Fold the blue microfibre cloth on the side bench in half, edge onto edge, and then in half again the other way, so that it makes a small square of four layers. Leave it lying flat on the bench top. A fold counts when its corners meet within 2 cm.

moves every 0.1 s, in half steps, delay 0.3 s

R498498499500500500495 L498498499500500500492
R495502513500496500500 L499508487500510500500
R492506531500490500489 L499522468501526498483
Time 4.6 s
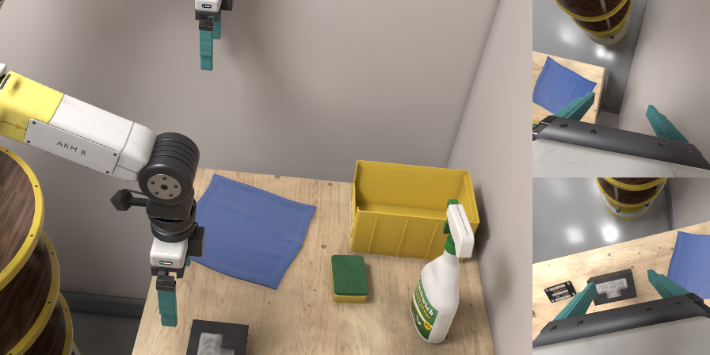C544 R476727419500600500509500600110e391635428 L482704560500600500509500600110e394633546

R492510548498486499500 L500530455501534498500
R491512557498482499480 L499532452501538498475
R490514565499478497500 L500532455501538498500
R488516570499476497491 L499532457501538498492
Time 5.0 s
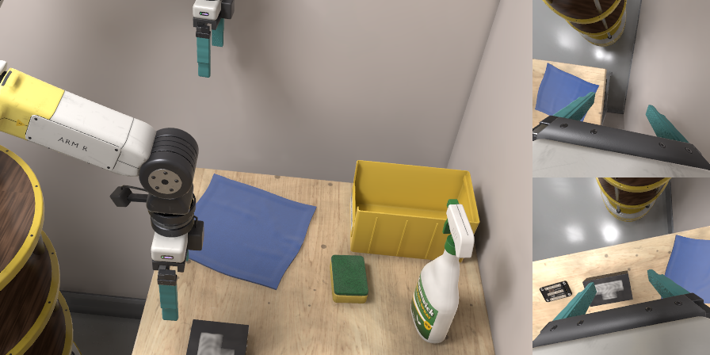C544 R475728423500600500504500600109e390635429 L482707555500600500522500598098e394633545

R487516574500474500500 L499532457501538498500
R488518572500474500491 L500534461501538498491
R489520569498474499500 L501534464501536498500
R489520569498472499490 L501534464501536498491
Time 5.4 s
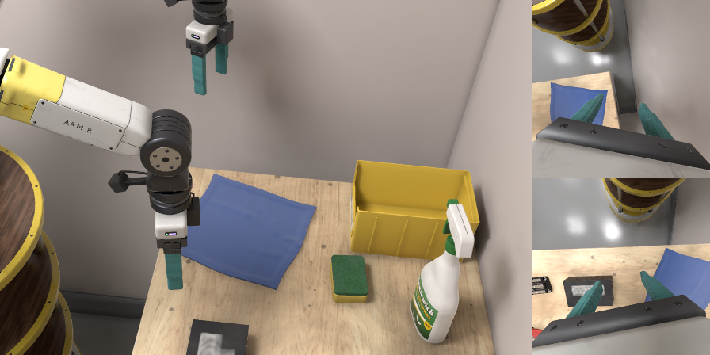C544 R473732438501600499488501599081e389633433 L483715545501600501549499587076e394633544

R489520562498472499500 L500534466501538496500
R489520558499474497491 L499534470501538496492
R490520554499474497500 L499534470501538498500
R492520550500472500491 L500536472501538498491
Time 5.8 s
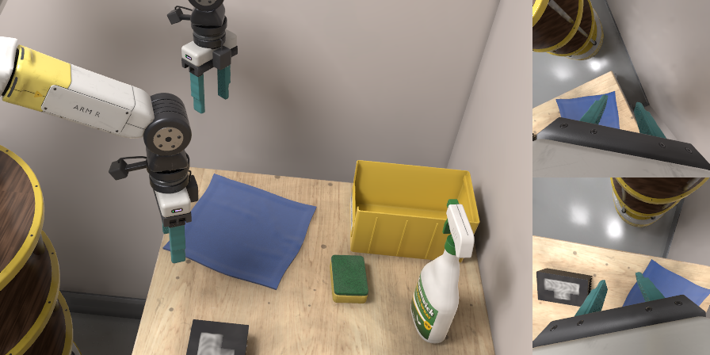C544 R471737453502600498467503594062e390633437 L484722537503600501571497570058e395633543

R492520548500472500500 L501536475501538498500
R492520544499472497491 L498536478501536498491
R491520540499472497500 L497534480501536498500
R493520536498474499497 L499536480501538498500
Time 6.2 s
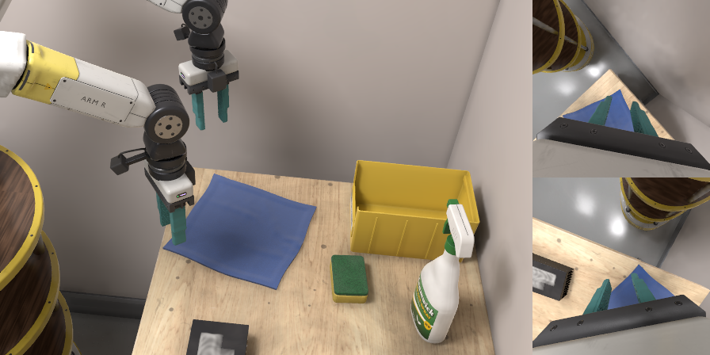C544 R469741465503600497449504586044e392634441 L484731531505600501588496547041e397634542

R494522532498474499500 L500536483501538498500
R493522529498472499500 L497536484501538498500
R493522523501472498500 L497536486501538498500
R495522519501474498500 L499538487501536498500
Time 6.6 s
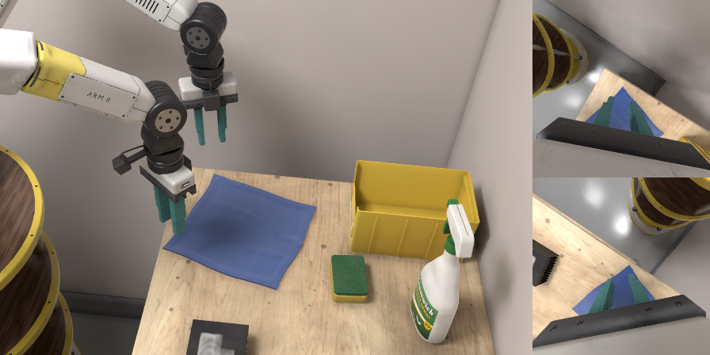C544 R468746473504600496432506573032e394635444 L484739527506600500598495520032e400636543

R496522516498474499500 L499538491501536498500
R497522514498472499500 L498538493501538498500
R496522509498472499500 L498538495499538497500
R497522503499474497500 L497538497501536498500
